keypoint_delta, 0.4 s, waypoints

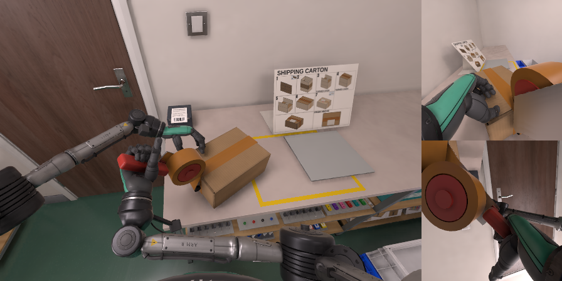R -131 316 304, 37 -54 75, -63 45 63, 40, tips -12 -14 116, 20 41 64, 5 40 65, -9 34 62, -20 32 62. L -51 476 393, 48 80 -36, -83 29 -48, 27, tips 15 -26 124, 21 -68 125, 4 -68 126, -12 -69 122, -28 -71 109. Base. Head 0 45. Camera 1430, 0 72 69, 100 0 0

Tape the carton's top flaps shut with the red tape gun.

R499503501502498496497502503t500501501i500503497m500503495r500503492l500502496 L499508499483505490514495507t493517501i500500500m500500500r500500500l500500500 B500500500
